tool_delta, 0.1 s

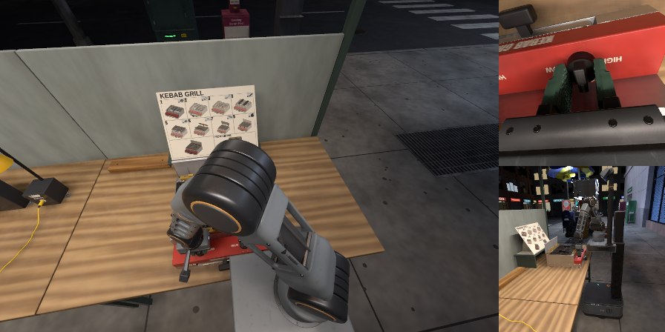R -177 686 195, 0 100 0, -99 0 -15, 29. Base. Head -8 50. Camera 802, 0 77 64, 100 0 0

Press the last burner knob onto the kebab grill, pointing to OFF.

R500500500500500500511 B500500500
